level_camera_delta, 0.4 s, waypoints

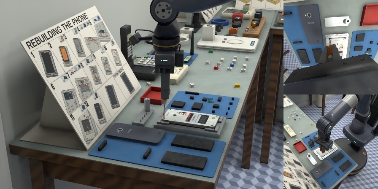R 55 440 1040, 0 100 0, 11 0 99, 13. Base. Camera 537, -1 39 92, 100 2 0

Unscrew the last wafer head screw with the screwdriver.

R500502502500396500487 B500500500
